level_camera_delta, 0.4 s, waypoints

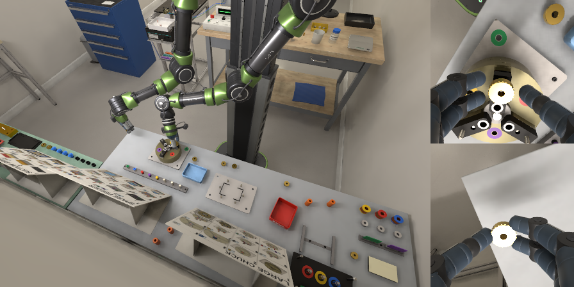R -547 894 754, 0 100 0, 82 0 -57, 17, tips 0 -18 145, 12 16 146, -12 16 146. L -247 867 623, 0 100 0, 16 0 -99, 34, tips 0 26 145, 12 -25 147, -12 -25 147. Base. Camera 1808, -4 81 58, 100 4 0

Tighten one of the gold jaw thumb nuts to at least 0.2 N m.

R500499500500500500486t500508497i500493498m500491497 L500500500500467500499t500499500i500501500m500500500 B500500500
